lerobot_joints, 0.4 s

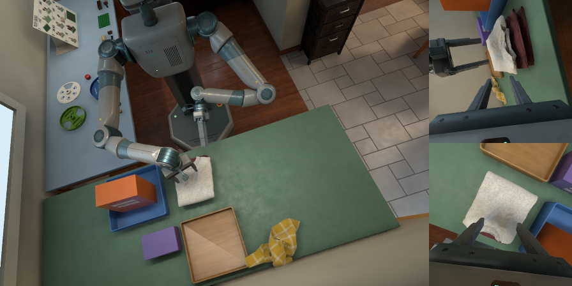R joints 80 15 -75 79 78 -99 42, 680 -42 148, 1 0 -100, 33 -95 0, 94. L joints 55 32 -91 142 -12 -103 -10, 547 79 147, 91 -13 -40, -39 11 -91, 51. Torso joints 689. Base. Camera 1035 206 1244, -40 -6 -91, 21 97 -16
{"right_j1.pos": 80.0, "right_j2.pos": 15.1, "right_j3.pos": -75.3, "right_j4.pos": 79.0, "right_j5.pos": 77.6, "right_j6.pos": -99.3, "right_j7.pos": 42.4, "right_grip.pos": 73, "left_j1.pos": 54.7, "left_j2.pos": 31.7, "left_j3.pos": -90.5, "left_j4.pos": 142.3, "left_j5.pos": -12.2, "left_j6.pos": -103.0, "left_j7.pos": -10.1, "left_grip.pos": 39, "t1.pos": 689.2, "forward.pos": 0.0, "left.pos": 0.0, "turn_left.pos": 0.0}

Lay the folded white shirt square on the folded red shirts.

{"right_j1.pos": 80.5, "right_j2.pos": 19.4, "right_j3.pos": -75.2, "right_j4.pos": 85.4, "right_j5.pos": 79.6, "right_j6.pos": -100.1, "right_j7.pos": 27.5, "right_grip.pos": 63, "left_j1.pos": 60.4, "left_j2.pos": 28.8, "left_j3.pos": -79.0, "left_j4.pos": 139.2, "left_j5.pos": 14.1, "left_j6.pos": -107.5, "left_j7.pos": -10.7, "left_grip.pos": 38, "t1.pos": 689.4, "forward.pos": -0.1, "left.pos": 0.2, "turn_left.pos": 0.0}
